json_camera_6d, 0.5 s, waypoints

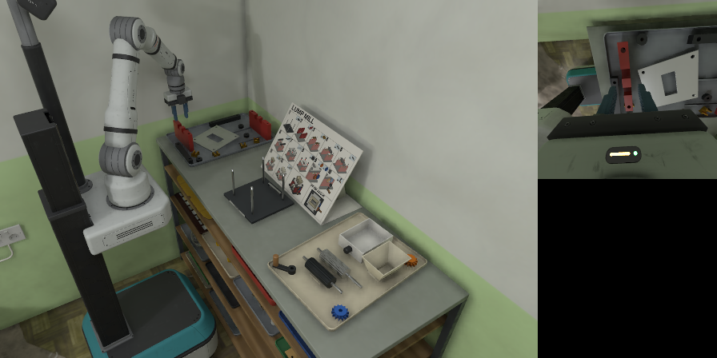R -386 -275 1840, 0 80 60, 84 -33 44, 38. Base. Camera 1018, 0 -80 -60
{"arm": {"position": [-0.386, -0.275, 1.840], "rotation": [-0.549, -0.499, 0.670, 0.836, -0.327, 0.441], "gripper": 0.038}, "base": [0.000, 0.000, 0.000]}

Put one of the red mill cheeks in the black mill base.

{"arm": {"position": [-0.386, -0.212, 1.880], "rotation": [-0.549, -0.501, 0.669, 0.836, -0.328, 0.440], "gripper": 0.038}, "base": [0.000, 0.000, 0.000]}
